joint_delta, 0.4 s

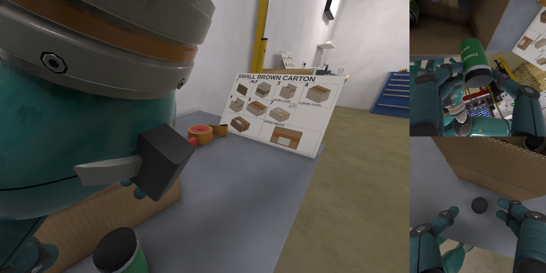R joints 108 32 -95 129 60 -52 159, 293 100 949, 21 44 -87, 90 -44 0, 65, tips 0 -42 145, 12 41 147, -12 40 146. L joints 72 71 -44 102 -60 79 8, 437 157 1088, -4 -61 -79, 78 -52 36, 43, tips 0 30 145, 12 -31 147, -12 -29 147. Torso joints 485. Base. Head 0 26. Camera 200 0 1073, 90 0 -44, 0 -100 0

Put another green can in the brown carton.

R490491496493489499501501t500500500i500500500m500500500 L479499495513486480497485t500483496i500515496m500511497 B500500500
